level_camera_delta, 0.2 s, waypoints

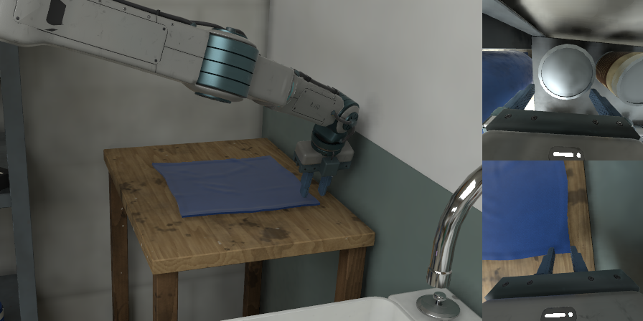R 178 552 1312, -10 94 33, 95 0 30, 31. L -1258 459 1219, 0 100 0, 94 0 33, 110. Camera 1439, 2 35 94, 100 -4 0

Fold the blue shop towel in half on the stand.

R499508500500500500500 L499500500500500500500
